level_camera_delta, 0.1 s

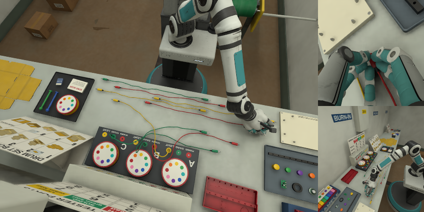R 449 793 211, 68 71 -19, -68 71 19, 15, tips 0 -14 145, 13 -4 145, 11 11 146, -12 12 146, -14 -5 145. Base. Camera 819, -5 92 39, 100 6 0

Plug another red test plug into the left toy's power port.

R499482500500500500501t500498501i501499501m497503501r503501501l499499502 B500500500
